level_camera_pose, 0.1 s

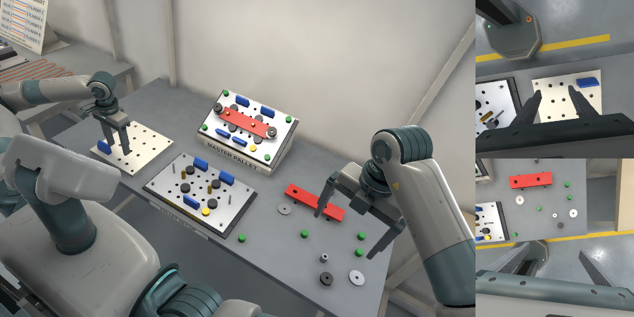R 296 554 343, 0 100 0, 70 0 -72, 128. L -373 767 785, 0 100 0, -85 0 53, 70. Base. Camera 867, 7 71 71, 100 -9 0
R574639336500600500570500428128 L407692446500600500415500553070 B500500500

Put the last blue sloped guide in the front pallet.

L393693455500600500415499552070
